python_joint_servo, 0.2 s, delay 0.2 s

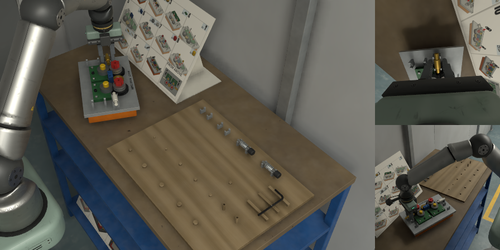R joints -28 40 12 81 -9 60 -24, 528 351 75, 0 0 -100, 91 -41 0, 25. Torso joints 511. Base. Camera -40 -836 1040, 43 56 -71, 80 -61 0
arm.servo_j([-0.492, 0.704, 0.205, 1.407, -0.153, 1.049, -0.422])
arm.gripper.move(0.025)
torso.move(0.511)
base.move(0.000, 0.000, 0.000)

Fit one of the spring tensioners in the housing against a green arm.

arm.servo_j([-0.488, 0.690, 0.207, 1.402, -0.150, 1.067, -0.426])
arm.gripper.move(0.030)
